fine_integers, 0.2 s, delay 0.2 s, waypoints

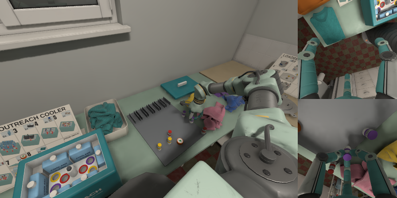R 349 -628 72, 0 0 -100, 16 -99 1, 15, tips 0 -16 146, 14 7 146, -14 8 146. L 412 464 542, 0 0 -100, 0 -100 0, 142, tips 0 82 147, 71 -41 147, -71 -41 147. Base. Head -38 41. Camera 91 -53 731, 59 -46 -66, -62 -79 0
34880,-62784,7241,31258,2584,35,1525,0,-1564,14575,1354,731,14616,-1391,760,14588,41223,46363,54188,31415,1,-37,14210,0,8199,14658,7109,-4104,14653,-7109,-4102,14654,0,0,0,-6650,7199

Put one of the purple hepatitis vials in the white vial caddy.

35509,-59233,10690,31101,3902,69,2,0,-751,14217,341,223,14108,-284,166,13991,41168,46419,54188,31404,2,-14,14210,0,8199,14658,7109,-4104,14653,-7109,-4102,14654,17,5,-3,-6621,7196
